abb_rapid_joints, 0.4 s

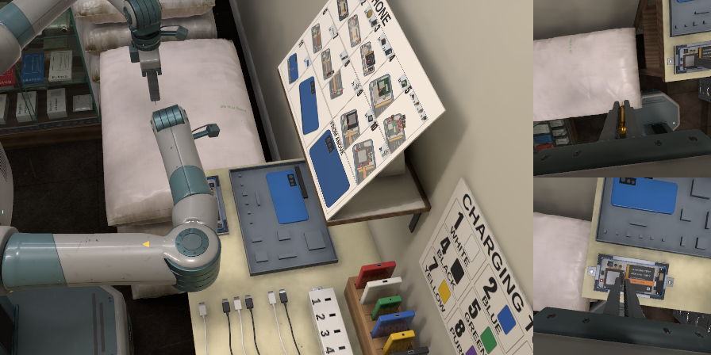R joints 87 13 -91 109 -103 91 -84, 543 31 40, 17 -1 -98, -1 -100 1, 8. L joints 88 58 -74 127 98 -102 69, 474 293 142, 0 0 -100, 0 -100 0, 10. Torso joints 630. Base. Camera 474 -846 1219, 17 59 -79, 98 -21 5
T_ROB_R: MoveAbsJ [86.8,13.3,-90.7,108.8,-103.5,91.0,-83.7], vmax, fine, tool0;
T_ROB_R: g_MoveTo 8.4;
T_ROB_L: MoveAbsJ [88.1,58.1,-73.6,126.6,98.1,-102.5,69.4], vmax, fine, tool0;
T_ROB_L: g_MoveTo 10.3;
Set_torso [629.9];
Set_base [0.0,0.0,0.0];

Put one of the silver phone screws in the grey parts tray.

T_ROB_R: MoveAbsJ [86.0,13.4,-91.4,108.9,-104.6,90.4,-83.6], vmax, fine, tool0;
T_ROB_R: g_MoveTo 9.2;
T_ROB_L: g_MoveTo 0.0;
Set_base [0.1,0.0,0.0];
